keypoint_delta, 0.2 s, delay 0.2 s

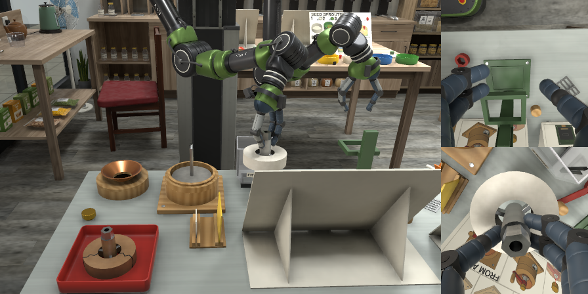R 126 406 898, 0 100 0, 68 0 73, 18, tips 0 -19 144, 12 18 146, -12 15 146. L 428 374 1101, 0 100 0, 100 0 -7, 55, tips 0 37 145, 12 -35 146, -12 -36 146. Base. Camera 1356, 1 43 90, 100 -1 0

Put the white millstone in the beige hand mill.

R464461508513499509485499493t500526488i500474488m500478490 L500500500504500500495500501t500500500i500500500m500500500 B500500500
